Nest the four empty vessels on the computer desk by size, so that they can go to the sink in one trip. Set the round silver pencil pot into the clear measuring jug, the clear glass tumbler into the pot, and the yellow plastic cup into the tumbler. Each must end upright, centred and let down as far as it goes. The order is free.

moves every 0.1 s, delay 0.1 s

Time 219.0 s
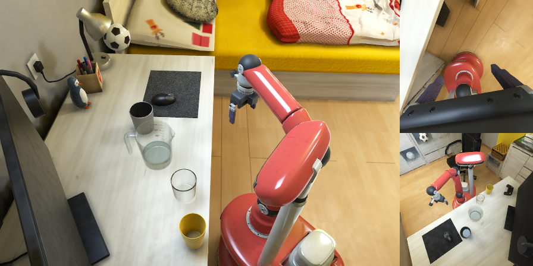C550 R538713454500600500574500567110e578678381

hold
R501497500
R501490500e500491500
R500482501e500482500
R500476501e499478501
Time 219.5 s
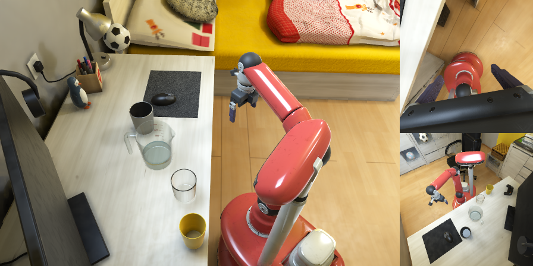C550 R538710454500600500574500567110e578677381

R501476500e499479501
R501478500e500480500
R501480500e500480500
R501484500e501480499
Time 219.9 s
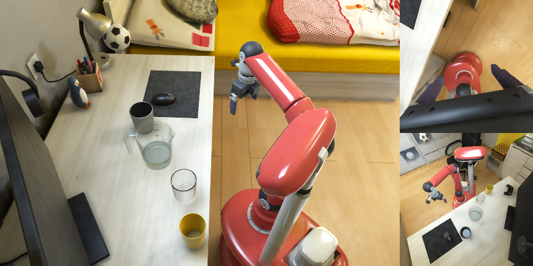C550 R538700454500600500574500567110e578667382

Re501486499
hold
hold
hold
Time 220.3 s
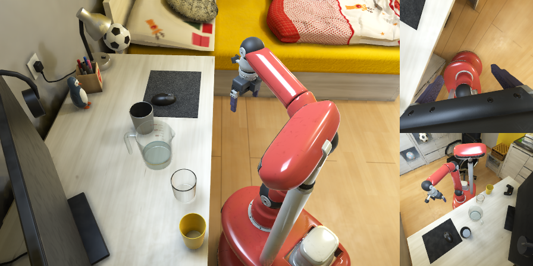C550 R538697454500600500574500567110e579662381

hold
R496498493501497501500
R490498485502494502500
R484497474503490503500
R479496465503487504460
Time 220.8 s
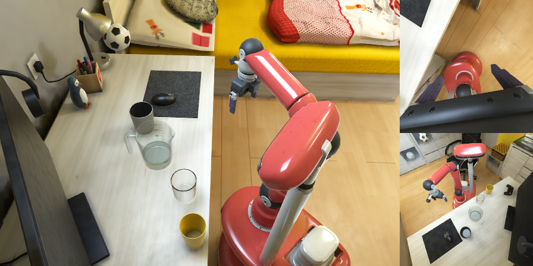C550 R536697451499600502571500570110e580662379

R476496459503485505460
R474496457504484506460
R473496457504484506460
R473495457503484506460
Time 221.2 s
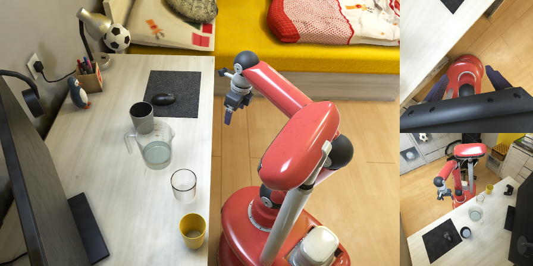C550 R525695434491599506555500584079e588665372

R473496458502483506472
R473496457501483507500
R473496457501484507500
R474495458501484507500
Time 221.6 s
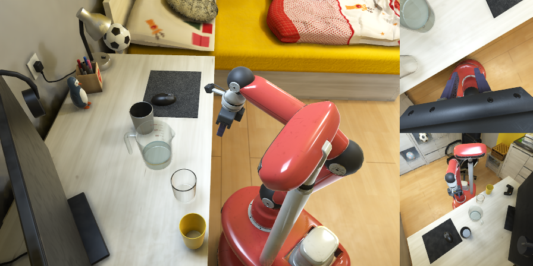C550 R513693415480598507532500595036e594667370

R473495458501483507500
R473496457500483507500
R473496457500484507500
R473496459499484507500
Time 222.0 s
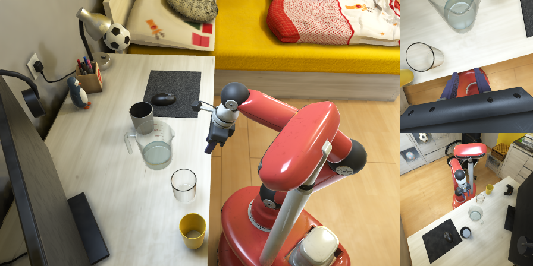C550 R501692396470595503507500600036e596668371

R473496460499484507500
R476496463499486506500
R482496472499489505500
R487497482498492504500
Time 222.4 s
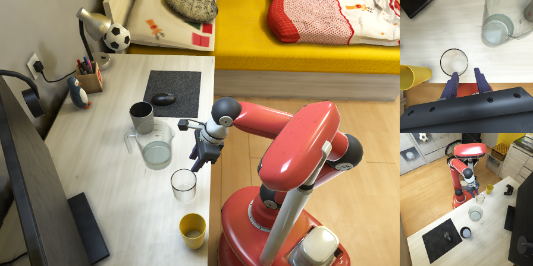C550 R490690378461592495485499599036e594666374

R493499491499496502500
hold
hold
hold
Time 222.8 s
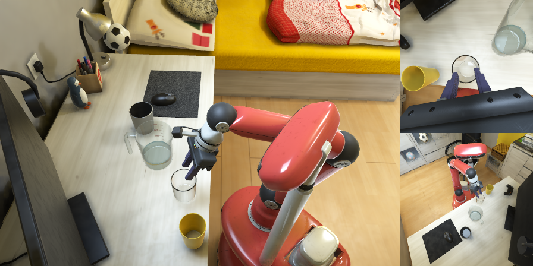C550 R486690372459591491477499597036e592665376

hold
hold
R501499502
hold
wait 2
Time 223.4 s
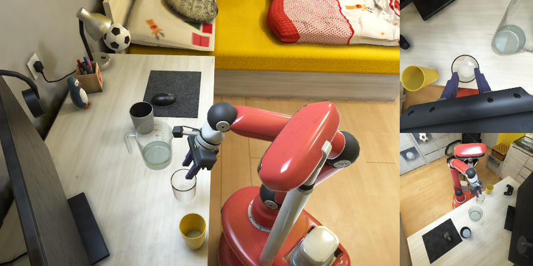C550 R486689373459591491477500597036e593665376

R497507500
R494516498
R494520498
R495520499
R496519500
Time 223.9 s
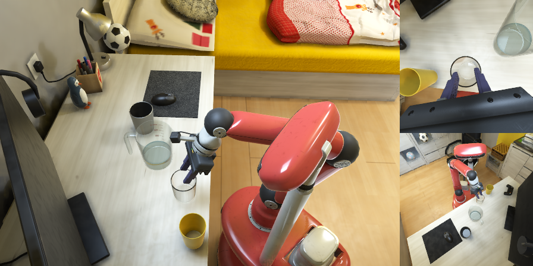C550 R484695372459591491478500597036e592665376

R498516500500500500526
hold
R500500500
hold
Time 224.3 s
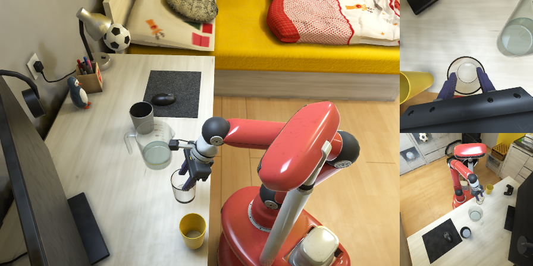C550 R483702372459591491477499597048e593665376

hold
hold
R501497501
R501490501
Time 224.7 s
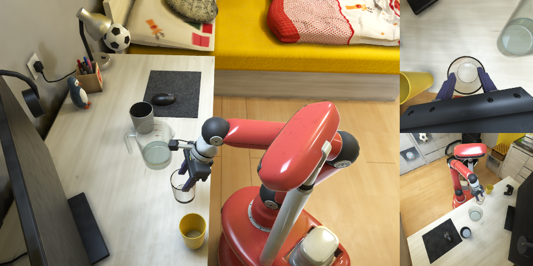C550 R483701371459591491478499597050e592665376

R501483501
R500480501
R500481501
R500488501
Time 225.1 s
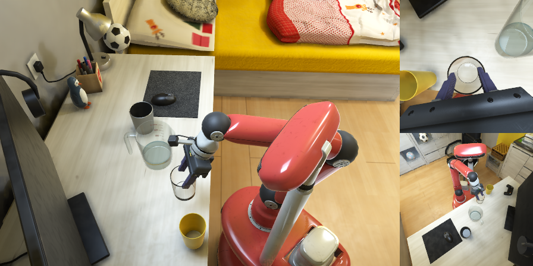C550 R483696371459591491477499597050e591665376

hold
hold
hold
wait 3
R499490504
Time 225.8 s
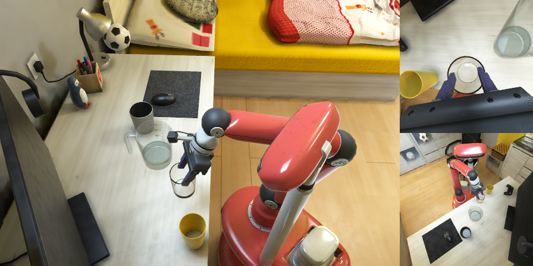C550 R483693371459591491478499597051e590665376

R498480507499501500500
R495469511499503500500
R493459513500503501500
R492453516500503501500
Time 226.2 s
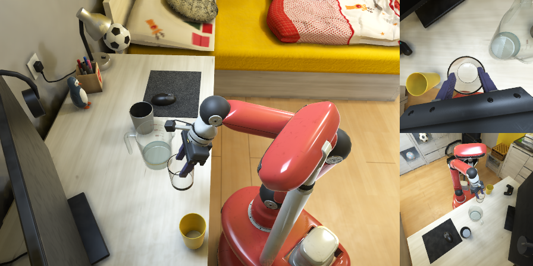C550 R481683375459591492480500598051e587664378

R491452518500504500500e468493519
R487455524500506500500
R483461531500508500500
R479472538500509501500
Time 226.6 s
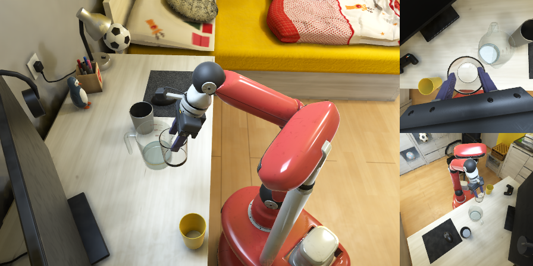C550 R476663384458591495488500599051e573661385

R476483543500510501500
R475491546500511501500
R474497547500512501500
R474499548500512500500
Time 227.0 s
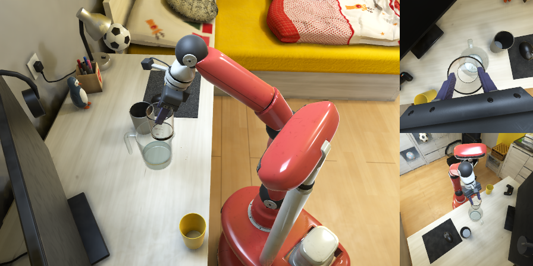C550 R466656403458591502503500600051e557661393

R474499548500512500500
R475501547500512501500
R476503546500511501500
R477510544500511501500
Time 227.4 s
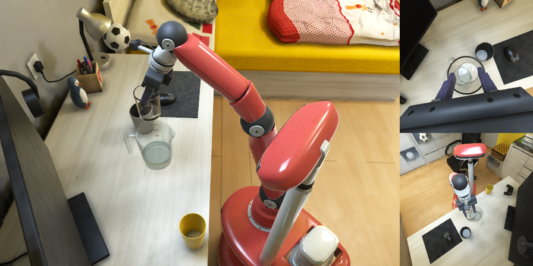C550 R454657424459591509521500598051e540665402

R477518542500511501500
R481524537500509501500
R485528530500507500500
R490524521500506500500
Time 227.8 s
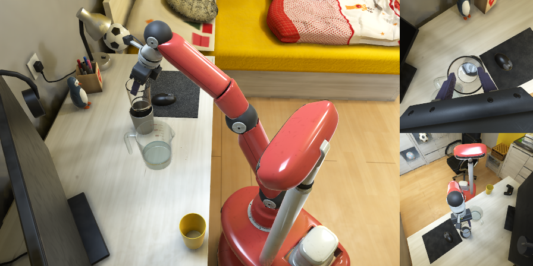C550 R444667441460591515535500594051e529670410

R494516513500504500500
R499508506
hold
hold
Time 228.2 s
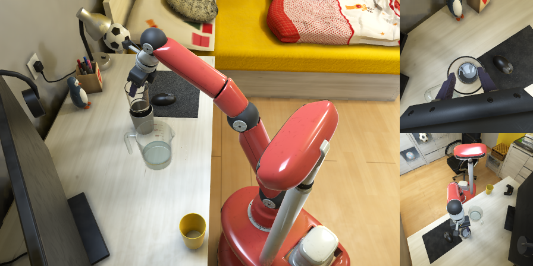C550 R441673446461591517540500592051e531670411

R501498499
hold
hold
hold
hold
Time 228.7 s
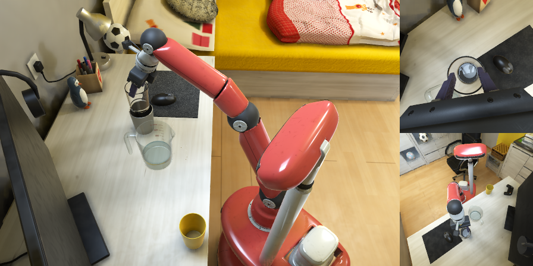C550 R441673446461591516540500592051e531670411

hold
R502503498
R503509496
R503512497
R502513499
R502515500
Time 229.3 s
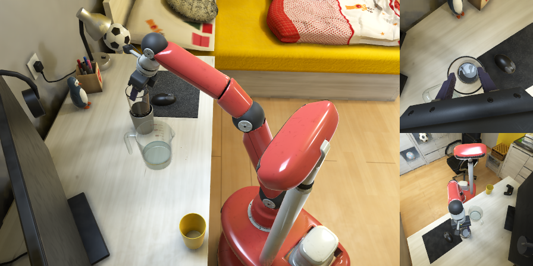C550 R441677445461591516540500592051e535668409

R502517500
R502519500
R502520500
R502516500
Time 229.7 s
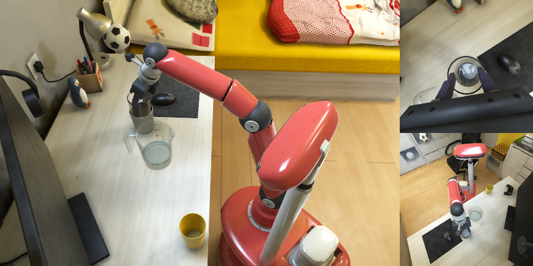C550 R441685445461591517540500592051e539666407

R502512499
R501509499
R501507500
R501504500
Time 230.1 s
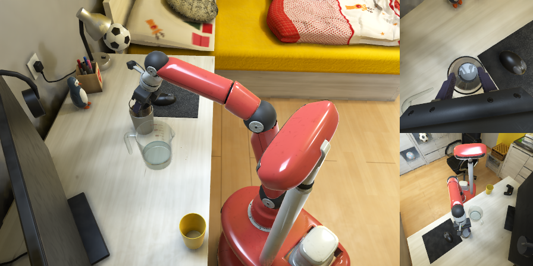C550 R442692445461591517540500592051e542665406

hold
hold
R501497500
R501490500
